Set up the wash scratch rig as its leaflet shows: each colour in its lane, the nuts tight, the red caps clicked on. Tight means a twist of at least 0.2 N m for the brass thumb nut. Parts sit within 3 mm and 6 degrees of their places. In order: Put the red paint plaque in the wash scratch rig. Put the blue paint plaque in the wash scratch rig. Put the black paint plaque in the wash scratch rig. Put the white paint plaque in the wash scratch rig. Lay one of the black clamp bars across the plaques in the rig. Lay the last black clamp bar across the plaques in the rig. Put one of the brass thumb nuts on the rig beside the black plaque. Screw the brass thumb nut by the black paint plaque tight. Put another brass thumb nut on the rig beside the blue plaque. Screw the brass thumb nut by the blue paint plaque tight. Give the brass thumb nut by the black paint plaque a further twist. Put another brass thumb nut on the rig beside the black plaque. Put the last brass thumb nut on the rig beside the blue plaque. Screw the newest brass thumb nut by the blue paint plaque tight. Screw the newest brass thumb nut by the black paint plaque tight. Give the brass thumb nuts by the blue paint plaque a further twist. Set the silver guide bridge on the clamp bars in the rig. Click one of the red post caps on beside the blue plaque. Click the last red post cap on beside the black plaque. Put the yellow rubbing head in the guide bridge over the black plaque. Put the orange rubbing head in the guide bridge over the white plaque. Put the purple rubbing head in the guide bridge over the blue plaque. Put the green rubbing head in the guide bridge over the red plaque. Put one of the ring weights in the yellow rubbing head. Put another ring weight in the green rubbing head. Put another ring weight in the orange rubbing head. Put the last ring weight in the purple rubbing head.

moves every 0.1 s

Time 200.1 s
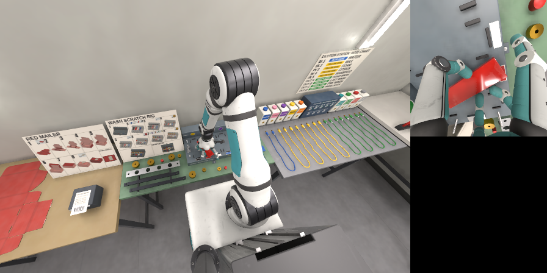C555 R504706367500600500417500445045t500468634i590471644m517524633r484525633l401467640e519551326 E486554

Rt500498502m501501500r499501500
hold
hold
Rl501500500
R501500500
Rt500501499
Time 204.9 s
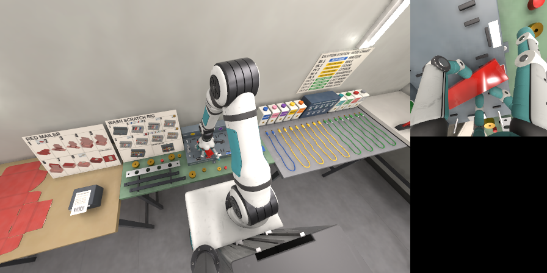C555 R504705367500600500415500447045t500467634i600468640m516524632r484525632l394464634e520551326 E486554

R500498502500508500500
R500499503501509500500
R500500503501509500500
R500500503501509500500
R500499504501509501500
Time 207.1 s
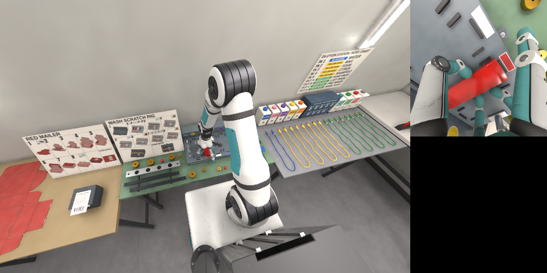C555 R502707370500600501402500478045t500467634i600468640m516524632r484525632l394464634e519553328 E486554

R501501500
R501501500
R501499499
hold
hold
R501499500
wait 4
R501500499
R501501499
R501501499
R501502499
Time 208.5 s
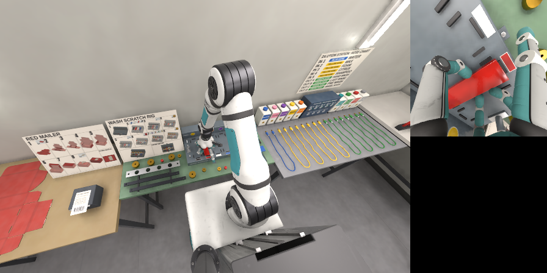C555 R502708371500600502402500478044t500467633i600468640m516524631r485525632l394464634e518553329 E486554

R501499500
hold
hold
R501499499
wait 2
Rt500503498i501500499m499498499r501497498l498500498
Rt500501500i501500500m500499500r500499500l499500500
R501498500t500500501i500499500m500501500r500501500l500500501
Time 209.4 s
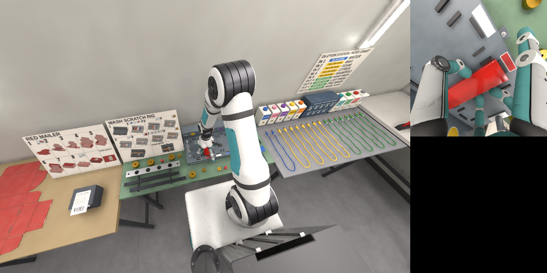C555 R502708370500600501402500478045t500467634i601467639m516524632r485525632l392464633e518553328 E486554

Rt500499501i499500500m501501500r499501500l501500501
Rt500499501i499500500r499501500
Rt500499501i500501500m501501500r499501500
Rt500495505i500501500m503503504r498503504l503501502
Ri499500500r498503504l497499497
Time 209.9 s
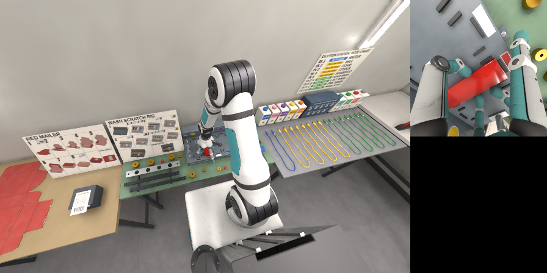C555 R502707371500600502402500478049t500465635i596469643m517526633r483527633l398466638e519553328 E486554

Rt500496503i499500500m502502503
Rt500496501l494498494
R502501499500500501500t500497499l495498495
Rt500498498i506498496
Rt500498499
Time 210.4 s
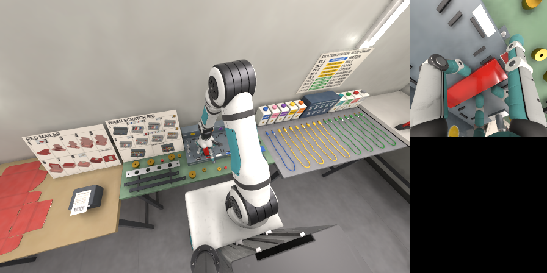C555 R502707371500600502402500478054t500463635i590471646m519528635r482529636l398466638e519553328 E486554

Rl496499496
Rt500500502
Rt500502502
hold
Rt500501502i506498496
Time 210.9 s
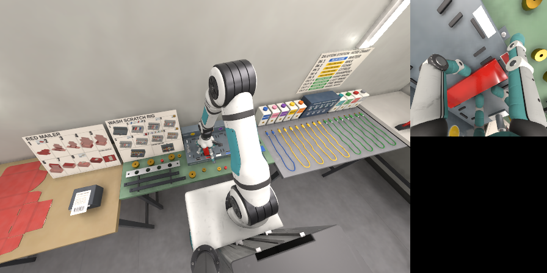C555 R502707371500600502402500478053t500465636i592470645m519528636r482529636l398466638e519553328 E486554

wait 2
Ri503499498
R501500498
R501499498t500500501
R501499499t500501499i506498496
R501498499i506498496
R501496499i513496492l495499496
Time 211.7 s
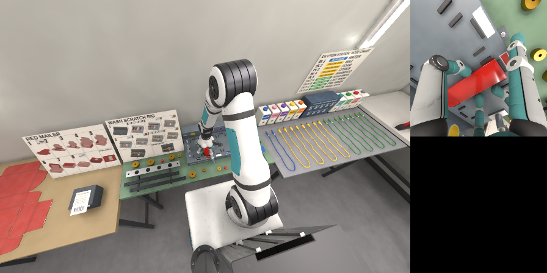C555 R502706371500600502402500478052t500465636i592470645m519528636r482529636l398466638e519552328 E486554

R501494499t500499501i510497493m502502502r498501502l492498494
R501492499i515495489l491498493
R501489499r497501502l490497491
R501485499l493498494
R501483499m501500501r499500500l497499497
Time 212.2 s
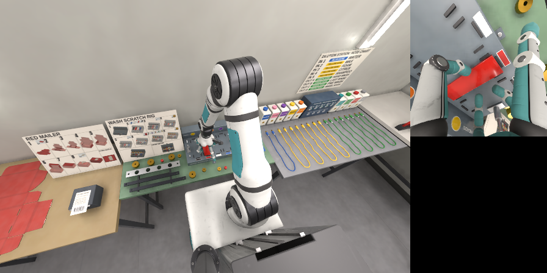C555 R502701370499600502402500478056t500465637i606466636m521529637r479530638l388463630e520549324 E486554

R501483499i504499497l499500499
R501486500t500499501i504499497
R501492500i504499497
Ri504499496
Ri504499496
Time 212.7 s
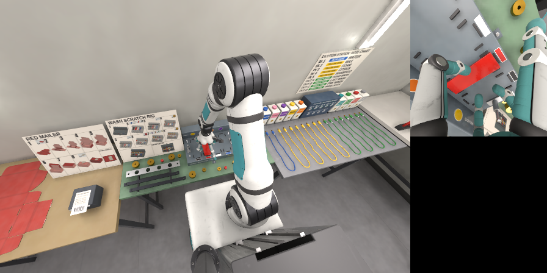C555 R502696370499600502402500478057t500464638i610464632m522529638r479530638l388463630e522546320 E486554

hold
R502497499500501500500t500502497i502499498m499498497r501498497
R506491499500503500500t500503498i500499500m499498499r501498499
R511484499499505500500t500500499i501500500m500500499r500499499
R518477498499508500500t500500501m499499500r501499500
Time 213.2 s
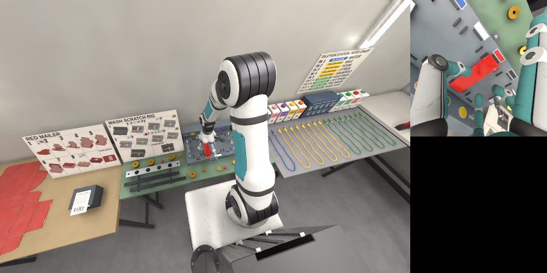C555 R505693370500600501402500482053t500466636i613463629m521528637r480528636l388463630e524544318 E486554

R524477498499511500500t500504499i498501502m497497498r503496498l503501503
R527483498499514500500t500501499i500500499m500501500r500501500l499500500
R528491499499516499500t500499499m500501499r499501499
R531497500500518499500t500498500i503499497m501501500
R534499500500518500500t500499500
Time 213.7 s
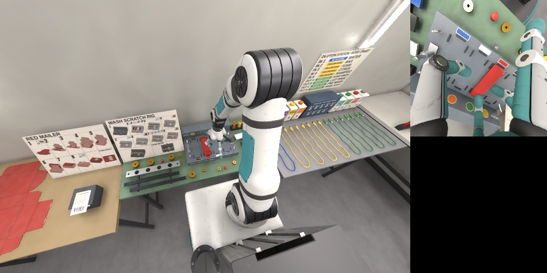C555 R521685370500600500401500513053t500465636i610465632m520528636r480528635l388464630e531540312 E486554

R535498500500518500500
R534498499500518500500
R533499499500517500500
R533500500500517499500
R534500500500518499500
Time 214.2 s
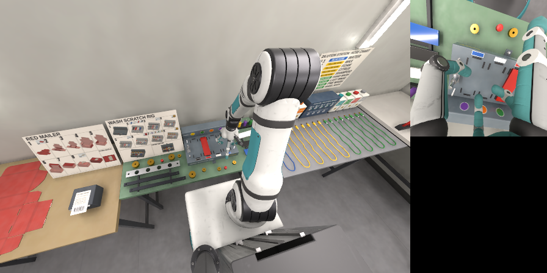C555 R538685371500600500411500545053t500466636i611464631m520528636r480528635l388464630e539539312 E486554

R533500500500518499500
R533500501500517500500
R533499501500517500500
R533498500500518499500
R532498500500518499500
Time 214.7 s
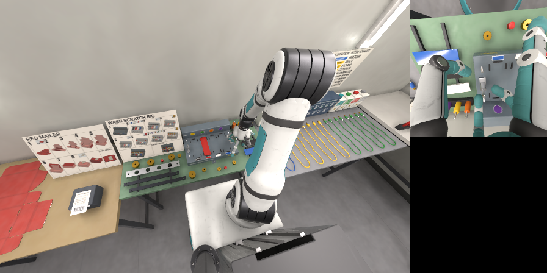C555 R554685371500600500428500570053t500466636i611464631m520528636r480528635l388464630e546540313 E486554

R532500501500518500500
R532502501500518500500
R530503500500517499500
R530508499500517499500
R531519499500516499500
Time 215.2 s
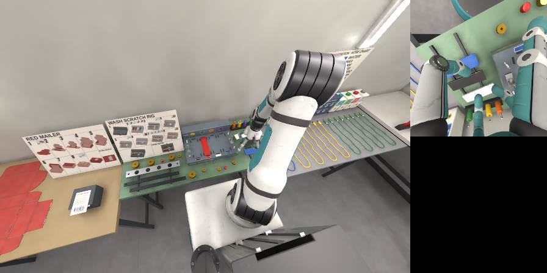C555 R571687372500600500455500589053t500466636i611464631m520528636r480528635l388464630e553542315 E486554

R530530501500515500500
R526538503500514500500
R520539502501512499500
R512533500501506499500
R505524498
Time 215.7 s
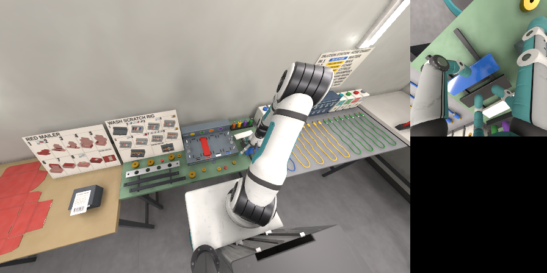C555 R583707373500600500476500597053t500466636i611464631m520528636r480528635l388464630e564554328 E486554

R501516499
R499510499
R499504499
hold
R500499499
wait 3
R499499499
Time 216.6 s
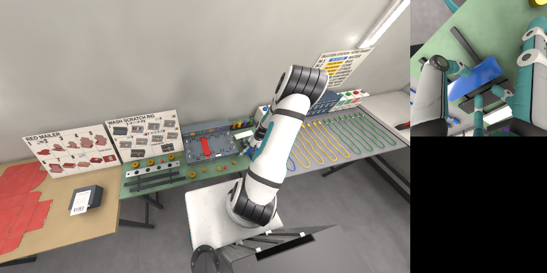C555 R584711373500600500476500597053t500466636i611464631m520528636r480528635l388464630e565557331 E486554

hold
hold
hold
R499501498
R498503498
R498504498
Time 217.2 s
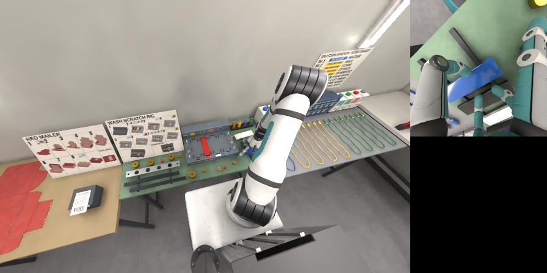C555 R583712373500600500476500597053t500466636i611464631m520528636r480528635l388464630e565558332 E486554

R499505498
R499506498
R499505498
R500505499
R501503499
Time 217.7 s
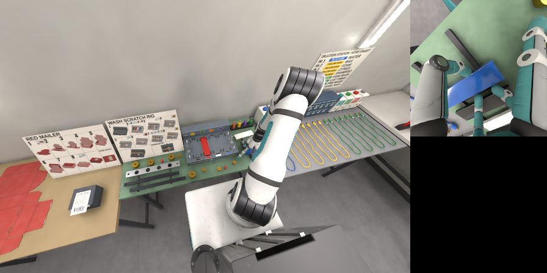C555 R583715372500600500476500597053t500466636i611464631m520528636r480528635l388464630e566560334 E486554

R501501499
R500500499
hold
Rt500500499i502499498r501499499
Rt500502498r501499500
Rt500504498i500500499m498498499r502497499l500500499
Rt500507497i497501502m496495498r504495498l503501502
R500500499t500508496i494502505m495493496r505493496l505502505
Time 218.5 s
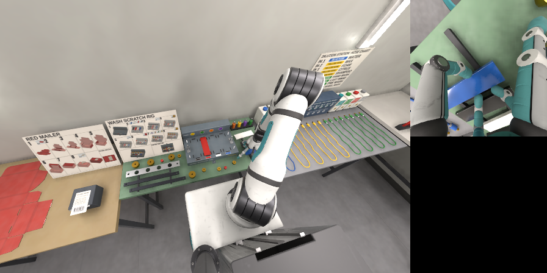C555 R583716372500600500476500597048t500469634i609465632m519526635r481526634l391465633e566560334 E486554

Ri494502505l506502505
Ri496501503l505501504
R499500499t500507496i497501502m497494496r503494496l505501503
Rt500506497m498496497r502495497l504501503
R500501498t500504498m499497498r501496498l503501502
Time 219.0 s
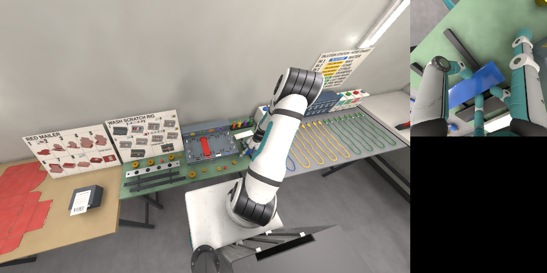C555 R583716372500600500476500597046t500469633i599468641m517525634r483526633l398467639e566560334 E486554

R500501499t500503498m501498499r499497498l504502503
R500502499t500502499i504499497m501499500r498498499l501501501
Rt500501499i506498495m502500500l499500499
R500499499i508497494l496499497
Ri509497493r498498500l495499496
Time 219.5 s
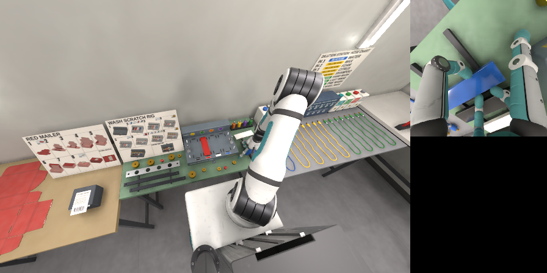C555 R583716372500600500476500597048t500468633i598468641m519526633r482526633l400467640e566561334 E486554

Ri509497493l493498495
Rl493498495
Ri507498495
hold
Rt500503499i505498496m501499500r500498500l498500498
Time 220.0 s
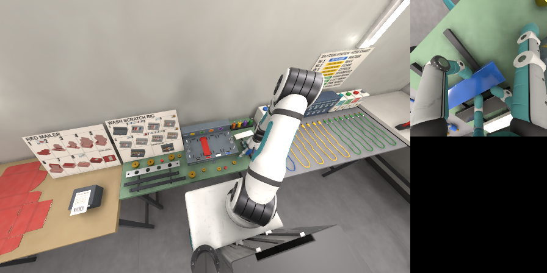C555 R583716372500600500476500597048t500468633i606466636m519526633r481526633l393465635e566561334 E486554

R500500500t500505497i501499499m499496499r501496498l499500500
R500501499t500508496i498501502m497494498r503493497l503501502
Rt500509496i495502504l506502505
Rt500509496i494502504m497494497
hold
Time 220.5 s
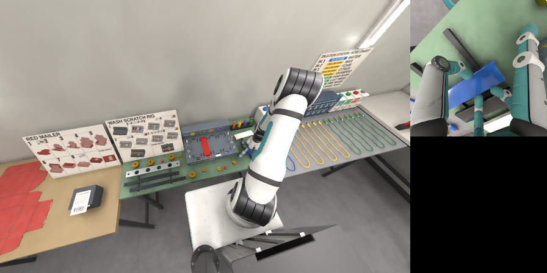C555 R583716373500600500476500597047t500469632i602467638m519525633r482526633l398466638e566561334 E486554

Ri498501501r503492496l502501501
R499500499
R499498499
R500496499i503499498l505502503
R501494499l506503504
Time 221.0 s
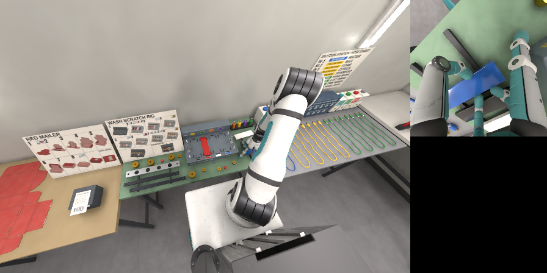C555 R582716372500600500476500597047t500469632i596469643m518526633r482526633l400467639e566560334 E486554

R501491499
R500490499l505502503
R500490499
R500491498
R500494498r502491496l503502502
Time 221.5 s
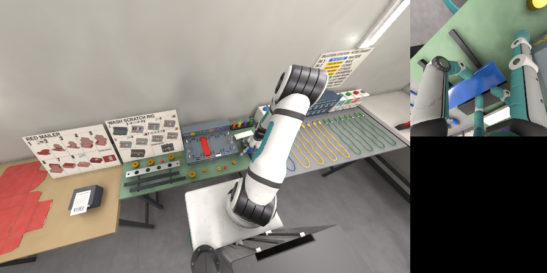C555 R583711372500600500476500597046t500469632i597469642m518525633r482526633l405468643e565557331 E486554

hold
hold
R500498500
R499493499
R499487499500499500500
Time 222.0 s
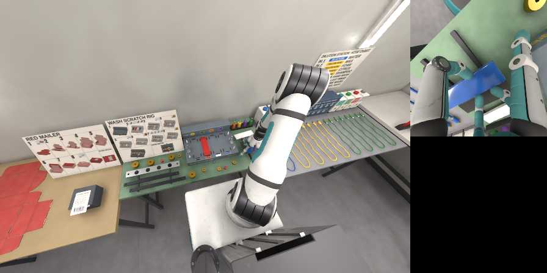C555 R582709372500600500476500597046t500469632i597469642m518525633r482526633l406469643e564556330 E486554

R499479498500498500500
R499473498500497500500
R498469499500497500500t500508495r501490495
R497468500500497500500
R495469501500496500500
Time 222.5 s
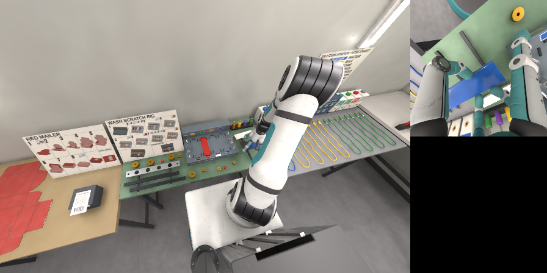C555 R581694372500600500470500596046t500469632i597469642m518525633r482526633l406468643e560547321 E486554

R492472501499495500500
R491481500499491500500
R491491500500488500500
R490497500500486500500
R488498500500486500500
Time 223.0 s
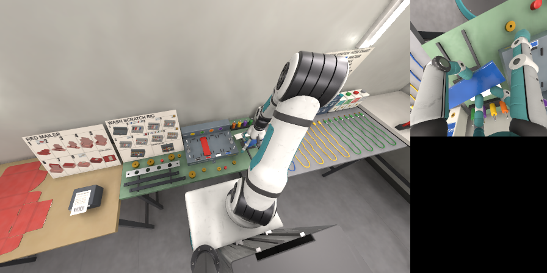C555 R576687373500600500452501588046t500469632i597469642m518525633r482526633l406468643e556543316 E486554

R487499500500486501500
R487499500500486501500
R487499499500486500500
R486499499501487500500
R485499499501487500500m499494498r500489495
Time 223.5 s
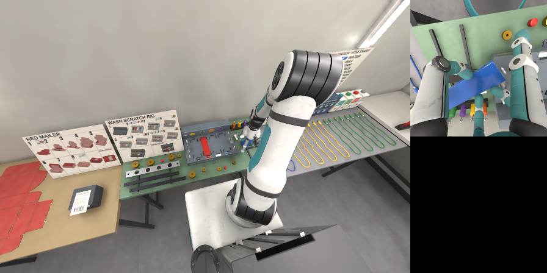C555 R569687373500600500433500574046t500469632i597469642m518525633r482526633l406468643e552542316 E486554

R486498500500486500500
R486499502500486500500
R487499503500486500500
R487499502500486500500
R487499501500486501500
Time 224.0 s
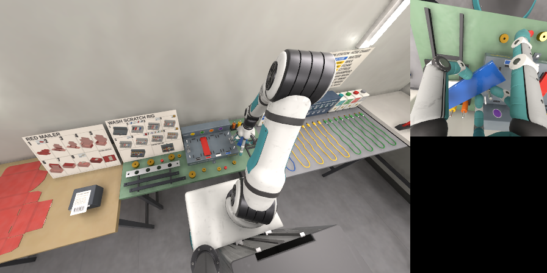C555 R561687374500600500414500551046t500469632i597469642m518525633r482526633l406468643e549542316 E486554

R486499501500486501500
R486499501500487500500
R486499501500487500500
R486499500500486500500
R487499500501486500500
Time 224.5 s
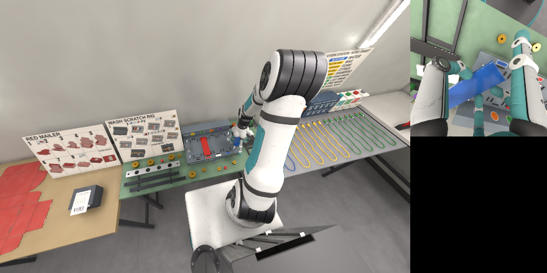C555 R554687375500600499404500530046t500469632i597469642m518525633r482526633l406468643e546542316 E486554

R487499500501486500500
R487499500500486501500
R486500500500486501500
R485501501500487501500
R484502502501486501500
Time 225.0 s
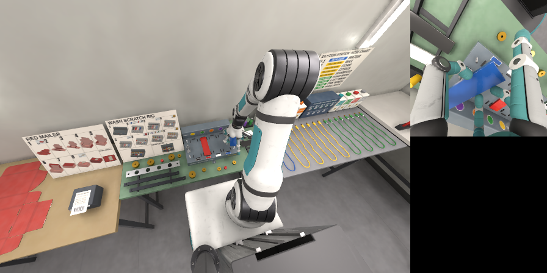C555 R545688376499600500400499501046t500469632i597469642m518525633r482526633l407468643e543542317 E486554

R483503503501486501500
R482504503501487501500t500509495r499489495
R484507504501487501500
R488512503501489502500
R494521501500494502500
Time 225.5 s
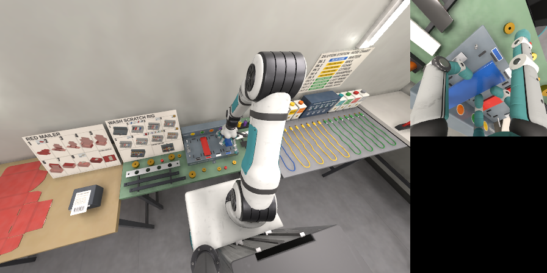C555 R537693378497600501402497478046t500469632i597469642m518525633r482526633l407468643e540544321 E486554

R499528500
R501526499501499500500m500495499
R501519499
R500512499
R500507499
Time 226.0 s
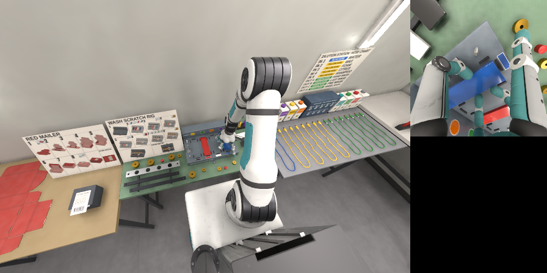C555 R537704378497600501403497477046t500469632i597469642m518525634r482526633l407468643e539551330 E486554

R500503499
hold
hold
Rm500495498l494498496
Rr499492496l493498495
Rl493498495
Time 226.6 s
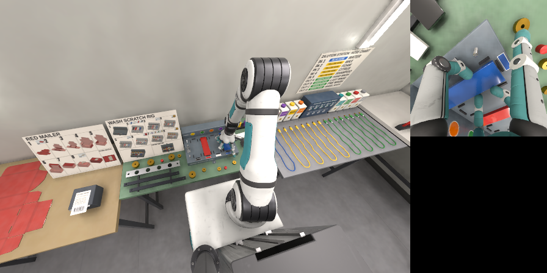C555 R537705378497600501403497477046t500469632i597469642m518525634r481526633l402466640e539551331 E486554

Rl492499495
Rr500492497l493499495
Rl493498495
Rl493498494
Rl495498496
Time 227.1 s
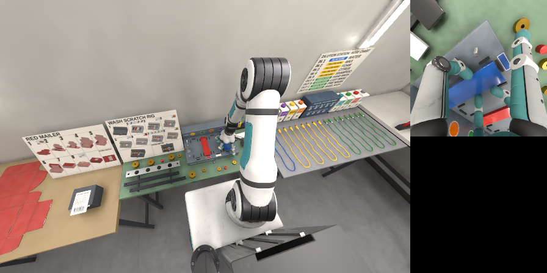C555 R537705378497600501403497477047t500469632i597469642m518526634r481526633l392464633e539551331 E486554

hold
hold
R501500499
hold
R500501499500499500500
R500501499
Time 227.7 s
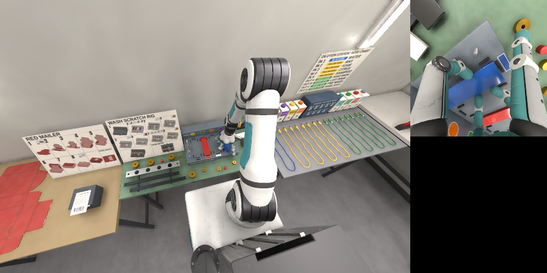C555 R537705378497600501403497476047t500469632i597469642m518526634r481526633l390463631e539552331 E486554

R500502499
R500502498
R500502498500499500500
R500501499
R500501500
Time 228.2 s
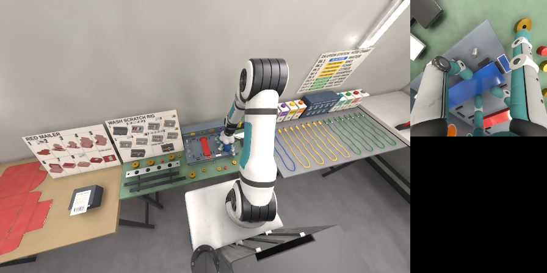C555 R536707378497600501403497475047t500469632i597469642m518526633r481526633l390463631e539553332 E486554

R501503500
R501503500
R500499499
hold
R501499499
hold
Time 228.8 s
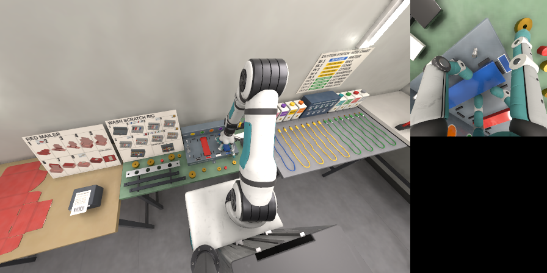C555 R536707378497600501403497475047t500469632i597469642m518526633r481526633l390463631e539553332 E486554

hold
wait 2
R501499500500501500500
R502498500
hold
R501500499
